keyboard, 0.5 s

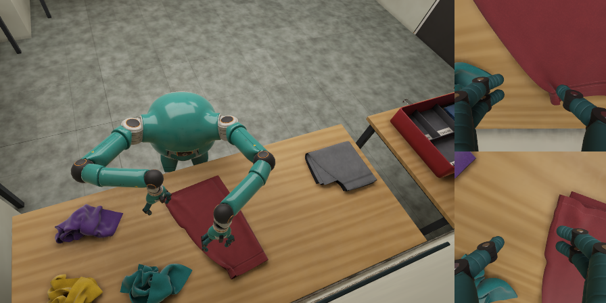R -206 1211 499, -5 100 -4, 67 6 74, 69, tips 0 -44 145, 12 42 146, -12 42 147. L 55 1214 335, -5 98 -21, 99 8 14, 70, tips 0 44 145, 12 -43 147, -12 -43 147. Base. Camera 2130, 7 83 55, 100 -8 0

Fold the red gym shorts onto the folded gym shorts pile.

R> d29 r18 s15 i2 q14 l1 L> d22 r18 w39 i5 e16 l3
